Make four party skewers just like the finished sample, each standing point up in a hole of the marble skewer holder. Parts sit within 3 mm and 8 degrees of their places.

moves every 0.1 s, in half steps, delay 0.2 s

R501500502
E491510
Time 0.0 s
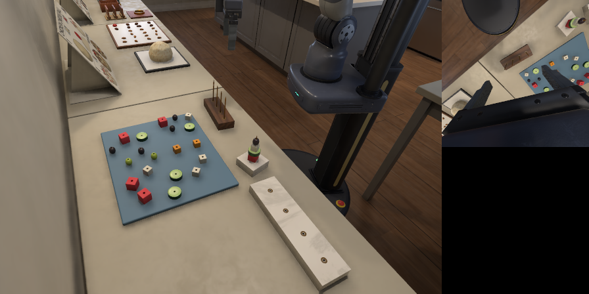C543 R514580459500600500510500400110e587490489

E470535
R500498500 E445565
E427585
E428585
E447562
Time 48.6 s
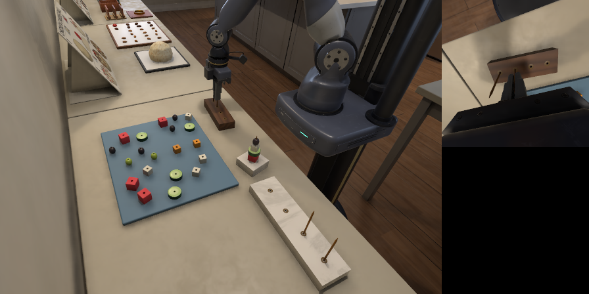C543 R507632463500600500543500409003e547499454

R502458500
R501452496
R500450490
R501460469
R505476448
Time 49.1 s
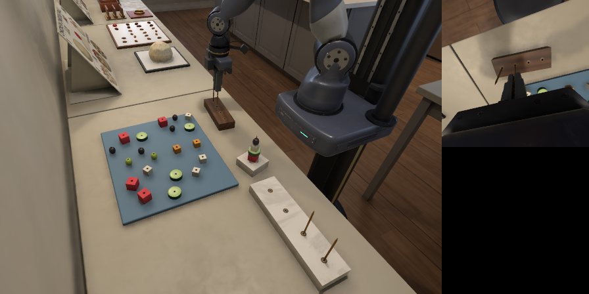C543 R507621463500600500542500409003e557494451

R506488434
R507494428
R508496426
R507496421
R506496417
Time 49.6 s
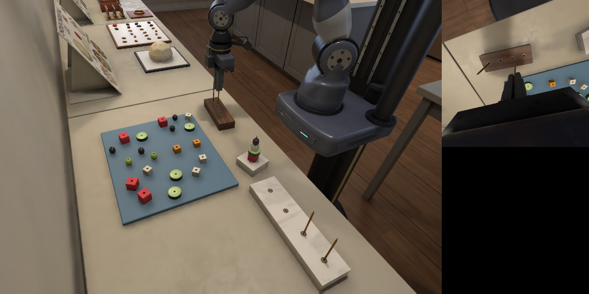C543 R508616447500600501542501409003e562492444

R504498415
R505496413
R507496411
R510498410
R512500410
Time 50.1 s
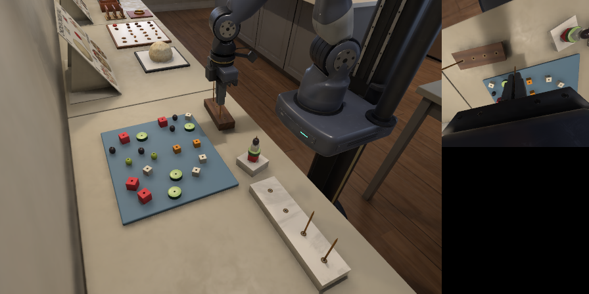C543 R510615423500600501542501409003e562492435

R521502413
R533502417
R539502417
R541502415
R539502417
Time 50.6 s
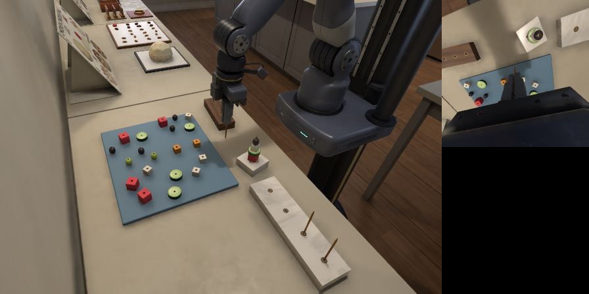C543 R516616399499600501542501409003e564493426

R536500418
R537502423
R541504426
R544504428
R547504433
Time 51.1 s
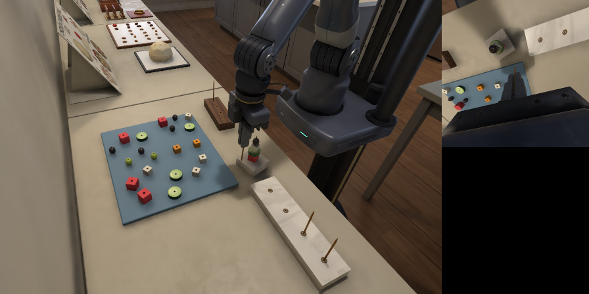C543 R526617376500600501542501409003e566495416

R551506442
R554506447
R553504453
R547504458
R546504462
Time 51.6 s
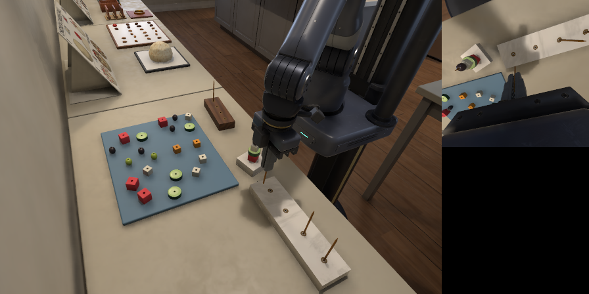C543 R541618358499600500542501409003e570497407

R543508465
R531520473
R516530483
R508534494
R502530499
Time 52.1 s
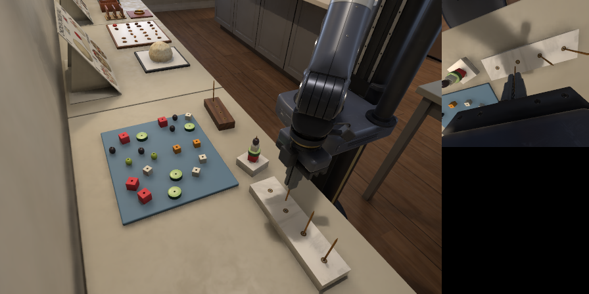C543 R551623349500600500542500409003e573501400

R502518500
hold
hold
hold
hold
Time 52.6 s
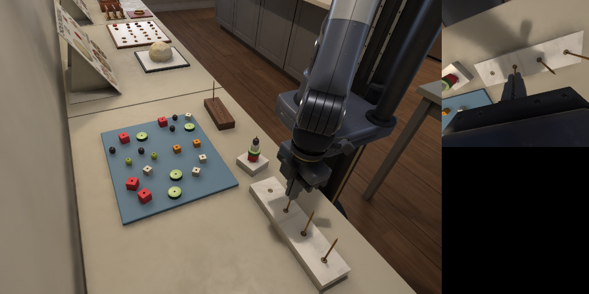C543 R551627348500600500543500409003e572502397

hold
hold
R497498503
hold
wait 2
R499500504
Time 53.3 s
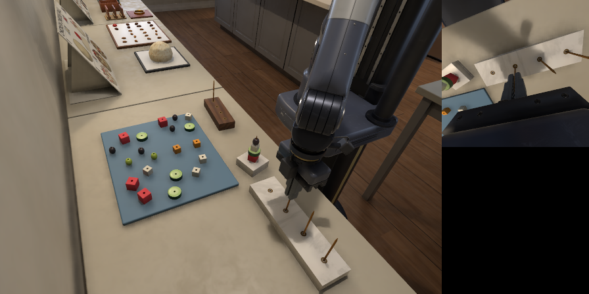C543 R551627349500600500542500409003e572502397

R497502503
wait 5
R500500502
hold
R500502502
hold
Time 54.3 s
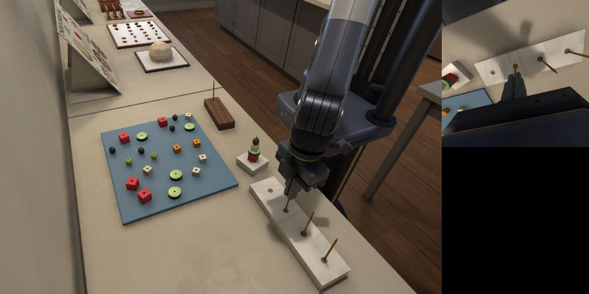C543 R551628349500600500543500409003e571503397

R500502502
hold
R499504504
R499506504
R500498502
